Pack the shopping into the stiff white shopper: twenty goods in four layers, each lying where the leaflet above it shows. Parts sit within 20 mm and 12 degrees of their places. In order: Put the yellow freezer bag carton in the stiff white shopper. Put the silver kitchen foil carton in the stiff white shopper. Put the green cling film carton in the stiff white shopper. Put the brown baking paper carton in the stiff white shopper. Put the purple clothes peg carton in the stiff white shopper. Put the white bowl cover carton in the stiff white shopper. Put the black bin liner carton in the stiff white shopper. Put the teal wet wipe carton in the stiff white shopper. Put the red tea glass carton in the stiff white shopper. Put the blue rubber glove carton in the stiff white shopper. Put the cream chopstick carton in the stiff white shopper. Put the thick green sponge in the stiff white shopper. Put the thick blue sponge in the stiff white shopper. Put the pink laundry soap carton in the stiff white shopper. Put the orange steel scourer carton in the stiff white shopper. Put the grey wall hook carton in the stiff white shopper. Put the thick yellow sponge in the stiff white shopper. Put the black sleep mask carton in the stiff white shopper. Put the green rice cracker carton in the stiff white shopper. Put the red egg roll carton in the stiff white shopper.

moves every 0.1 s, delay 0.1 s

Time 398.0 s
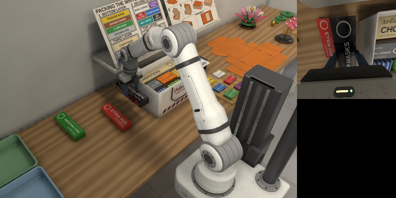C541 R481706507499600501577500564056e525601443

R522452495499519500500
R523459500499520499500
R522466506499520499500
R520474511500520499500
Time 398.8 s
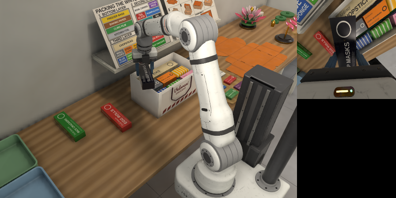C541 R498681511500600500599500515056e539590434

R516501527500520500500
R516505529500520500500
R516508531501520500500
R515509532501520500500
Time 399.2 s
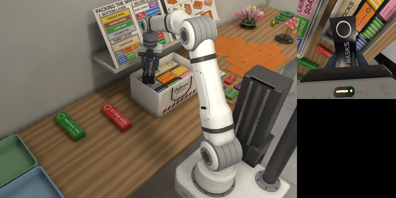C541 R504681522499600500599501487056e540594440

R515509532500520499500
R515509532500520500500
R516509532500520500500
R516509532501520500500
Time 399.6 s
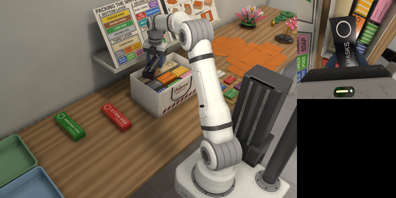C541 R511685535500600500591500459056e541600450

R515509532500520500500
R514510532500519500500
R514509530500518500500
R511507524501515499500
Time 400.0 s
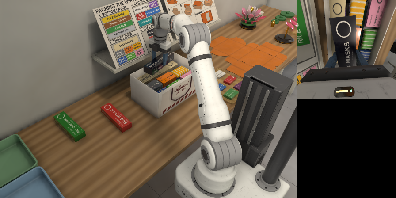C541 R517689548499600499577500436056e542609460

R508504516501511500500
R504502508
R502501504500502500500
hold
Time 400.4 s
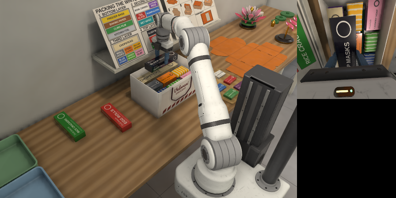C541 R520691554499600500568500427056e543614466

hold
hold
hold
R500510499
R499521499
